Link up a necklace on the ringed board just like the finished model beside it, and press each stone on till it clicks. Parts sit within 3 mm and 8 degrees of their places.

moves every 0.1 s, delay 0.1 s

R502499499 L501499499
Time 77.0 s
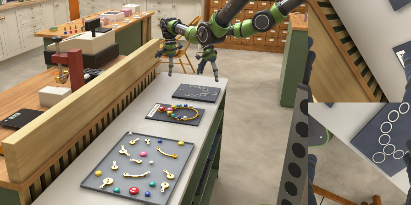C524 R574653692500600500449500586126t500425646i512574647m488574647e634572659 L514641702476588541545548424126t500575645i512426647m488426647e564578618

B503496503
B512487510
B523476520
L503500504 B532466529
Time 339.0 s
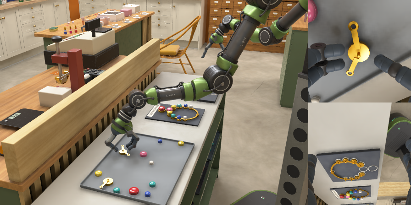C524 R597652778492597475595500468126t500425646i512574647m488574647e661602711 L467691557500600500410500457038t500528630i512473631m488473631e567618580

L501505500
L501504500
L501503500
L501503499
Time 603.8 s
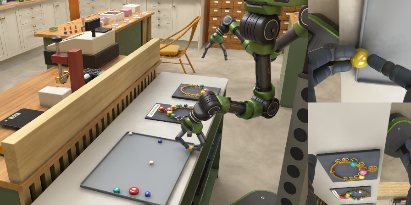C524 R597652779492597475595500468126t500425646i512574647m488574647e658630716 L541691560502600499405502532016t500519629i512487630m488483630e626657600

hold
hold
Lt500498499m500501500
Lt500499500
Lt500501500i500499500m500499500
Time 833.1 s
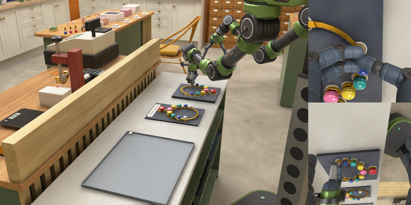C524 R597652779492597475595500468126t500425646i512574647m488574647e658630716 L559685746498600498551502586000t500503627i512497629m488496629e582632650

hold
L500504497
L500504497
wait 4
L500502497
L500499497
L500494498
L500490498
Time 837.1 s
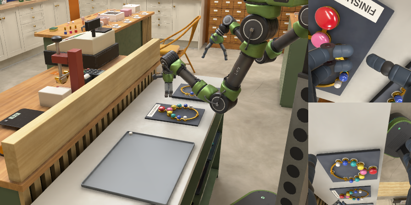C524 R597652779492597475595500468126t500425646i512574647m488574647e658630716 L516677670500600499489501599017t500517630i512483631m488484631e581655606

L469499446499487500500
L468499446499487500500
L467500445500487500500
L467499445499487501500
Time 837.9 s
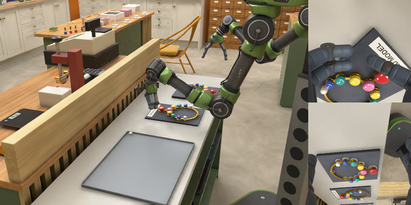C524 R597652778492597475595500468126t500425646i512574647m488574647e658630716 L493677633501600498459502591017t500517630i512483631m488484631e576655595

L469508447500486500500
L470510446499486500500
L471511447499486501500
L472511448499486501500
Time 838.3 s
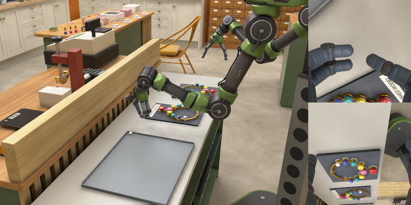C524 R597652778492597475595500468126t500425646i512574647m488574647e658630716 L481682612502600499442502582017t500517630i512483631m488484631e572654591

L473511451500487501500
L476509459500489500500
L481507468499491500500
L488504479
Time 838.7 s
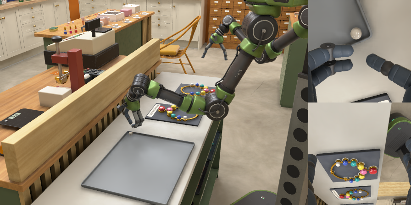C524 R597652778492597475595500468126t500425646i512574647m488574647e658630716 L474685599502600499433502574017t500517630i512483631m488484631e567652587

L494502488499497501500
hold
hold
hold
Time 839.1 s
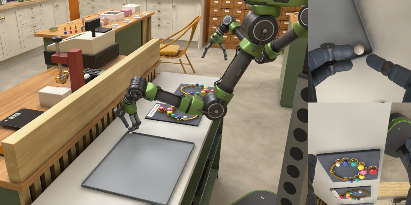C524 R597652778492597475595500468126t500425646i512574647m488574647e658630716 L472685596502600498431502573017t500517630i512483631m488484631e567652586

hold
hold
hold
L502499501
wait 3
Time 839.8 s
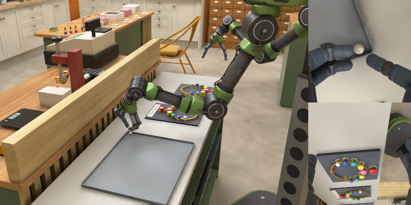C524 R597652778492597475595500468126t500425646i512574647m488574647e658630716 L472685597501600498431502573017t500517630i512483631m488484631e567652586

hold
L503501500
L504503500
L504505500
L504506500
L504507500
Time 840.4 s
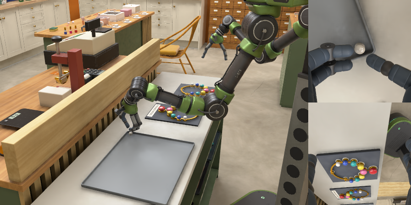C524 R597652778492597475595500468126t500425646i512574647m488574647e658630716 L473687597501600498431502573017t500517630i512483631m488484631e568652586

L503506500
L501506501
L501505500
L501505500
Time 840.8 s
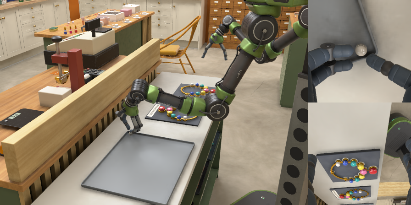C524 R597652778492597475595500468126t500425646i512574647m488574647e658630716 L473689597502600498431502573017t500517630i512483631m488484631e569653586

L502504499
L501504500
L502503500
L501502500
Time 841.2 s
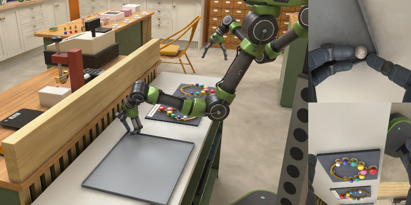C524 R597652778492597475595500468126t500425646i512574647m488574647e658630716 L473691597502600498431502573017t500517630i512483631m488484631e569653586

L501502500
hold
L501499499
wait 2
Lt500501500
hold
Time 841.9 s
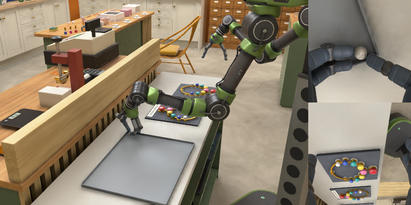C524 R597652778492597475595500468126t500425646i512574647m488574647e658630716 L473691597502600498431502573017t500518629i512484631m488484631e569653586

hold
Li500501500
L501499499
L500499499m500501500
L500499498t500497499i500502499m500503499
L500499498t500495497i500503498m500504498
L502499497t500499500i500502500m500502500
L503499497i500500501
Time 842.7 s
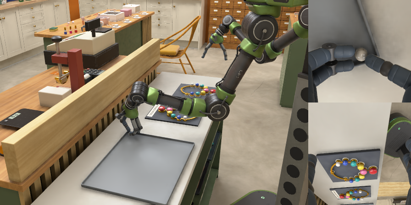C524 R597652778492597475595500468126t500425646i512574647m488574647e658630716 L473691596502600498431502573011t500515628i512486629m488487630e569653586

L504500496t500499500i500501500m500502500
L505500496t500500501i500499500m500500501
L505500495t500498499i500502499m500502499
L506499494t500496498i500504498m500503498
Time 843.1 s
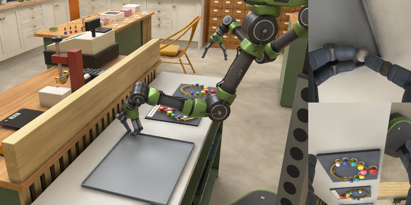C524 R597652778492597475595500468126t500425646i512574647m488574647e658630716 L475692595501600498431502573011t500515628i512486630m488487630e570653586

L506499494t500497498i500503499m500503498
L506500494m500502499
L506500494t500501503i500499502m500499502
L505500494t500501502i500499501m500499501
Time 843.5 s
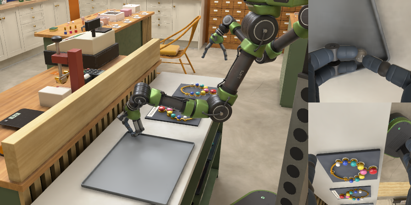C524 R597652778492597475595500468126t500425646i512574647m488574647e658630716 L476692593501600498431502573007t500513628i512488630m488489630e572654585

L505500495t500498500i500502500m500502500
L504500496500498500500i500502499m500502499
L503500498500495500500t500501500i500499500m500499500
L502500499500491500500t500505501i500495501m500495501
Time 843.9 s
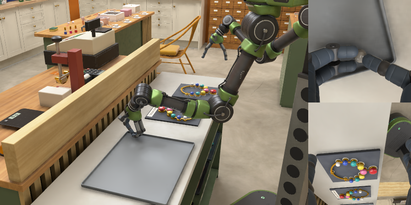C524 R597652778492597475595500468126t500425646i512574647m488574647e658630716 L477692592501600498430502571005t500512628i512490629m488489630e573654585

L502500499500487500500t500507501i500493501m500493500
L501499500500485500500t500507502i500494501m500494501
L501498500500487500500t500504501
L500498500500490500500t500501500
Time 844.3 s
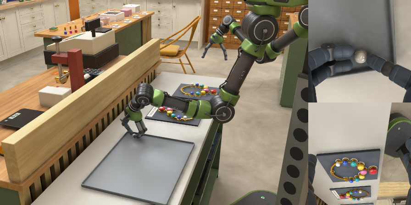C524 R597652778492597475595500468126t500425646i512574647m488574647e658630716 L477692592502600499419503558019t500519630i512483631m488483631e575655586

hold
hold
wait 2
L501500501
L501501502
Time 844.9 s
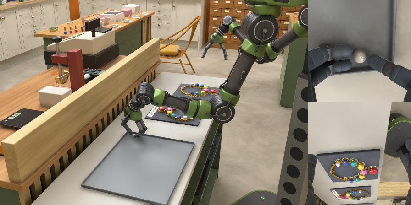C524 R597652778492597475595500468126t500425646i512574647m488574647e658630716 L477692592502600499417503555019t500519629i512482631m488483631e575655586

L501502502
L501502501
L501502500
L501502500
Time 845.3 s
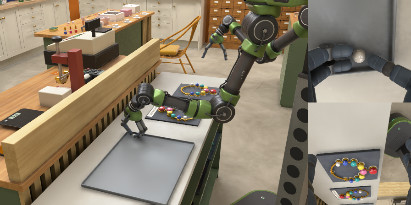C524 R597652778492597475595500468126t500425646i512574647m488574647e658630716 L477693592502600498417503555019t500519629i512482631m488483631e575655586

hold
L501501500
L501501500
hold
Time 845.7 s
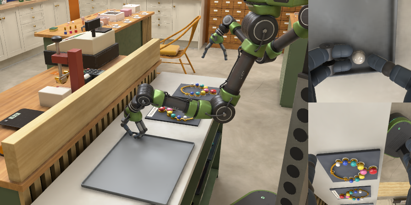C524 R597652778492597475595500468126t500425646i512574647m488574647e658630716 L477694592502600499417503555019t500519629i512482631m488483631e575655586

L502501500
L502502500t500500501
hold
L501499500
Lt500501501
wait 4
L501500499t500502501
hold
L501500498t500496501i500505500m500505500
hold
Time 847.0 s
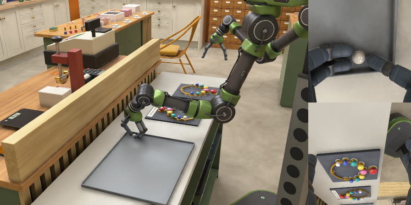C524 R597652778492597475595500468126t500425646i512574647m488574647e658630716 L477694593502600499417503555019t500519629i512482631m488483631e575655586

Lt500495500i500505500m500505500
Lt500495500i500505500m500506500
Lt500499500i500505500m500506500
Lt500499499i500501499m500501499
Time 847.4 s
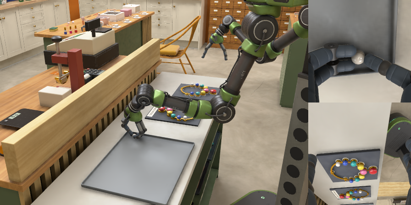C524 R597652778492597475595500468126t500425646i512574647m488574647e658630716 L477693592502600499417503555009t500514630i512488631m488488632e575655586

Lt500498498i500501498m500501498
hold
Li500501499
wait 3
L501500500
hold
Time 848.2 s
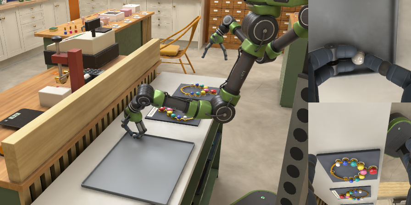C524 R597652778492597475595500468126t500425646i512574647m488574647e658630716 L477694592502600499417502555009t500513628i512487630m488487630e575655586

hold
L501501500m500502499
L501502499t500497499
L501503499i500502499
hold
L501503499m500503499
L501504499
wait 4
L501499499
L501495499
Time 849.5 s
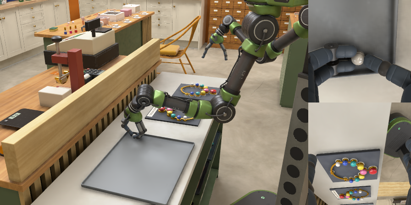C524 R597652778492597475595500468126t500425646i512574647m488574647e658630716 L477694592502600499417503555009t500513628i512487630m488488630e575655586

L501493499
L501491500
L501491500
L499491500500499501500
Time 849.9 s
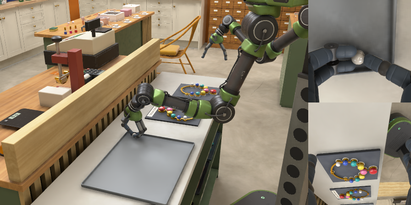C524 R597652778492597475595500468126t500425646i512574647m488574647e658630716 L477691592502600499417503555009t500514629i512487630m488488631e575655586

L493494499500495500500
L486496498500491500500
L480498498500488500500
L479498498500487500500
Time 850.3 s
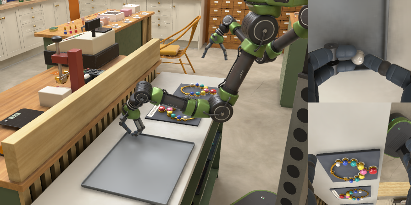C524 R597652778492597475595500468126t500425646i512574647m488574647e658630716 L473690592503600499412503548009t500514629i512487630m488488631e571654586

L480498499500487500500
L482499499500488501500
L487499500500492501500
L492500499500495501500
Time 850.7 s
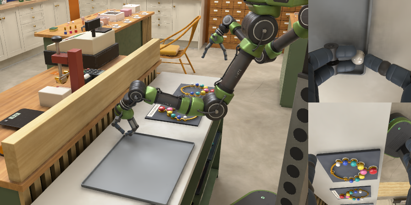C524 R597652778492597475595500468126t500425646i512574647m488574647e658630716 L466690592503600499406503535009t500513629i512487630m488488631e566651586

hold
hold
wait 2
L501499500
L500499501
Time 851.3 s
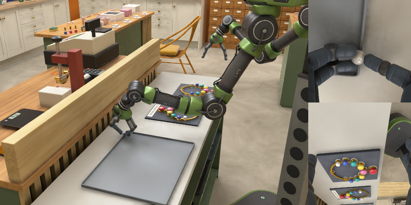C524 R597652778492597475595500468126t500425646i512574647m488574647e658630716 L465691591502600499406502533009t500513629i512487630m488488631e566651586

L499501501
L499502500
L500503499
L501502499
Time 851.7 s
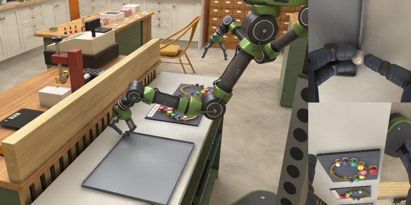C524 R597652778492597475595500468126t500425646i512574647m488574647e658630716 L465691592502600499406502533009t500513629i512487630m488488631e565651587

L501502499
hold
L501499500
hold
